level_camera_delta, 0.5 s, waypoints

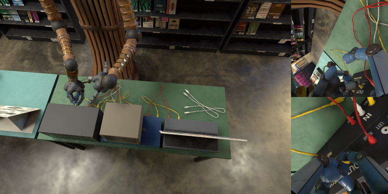R -520 1135 478, -9 82 -56, -13 -57 -81, 0, tips 0 17 152, 9 4 177, 0 -25 111, -10 5 178. L -358 1054 594, -48 77 42, 80 58 -13, 26, tips 0 22 162, 146 0 158, 0 -23 163, -145 0 159. Base. Camera 2061, -2 91 41, 100 3 0

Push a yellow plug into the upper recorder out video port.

R500500505500500500500t500502497i485502491m500499502r516501490 L500500501500500500501t500500500i500500500m500500500r498500498 B499501500
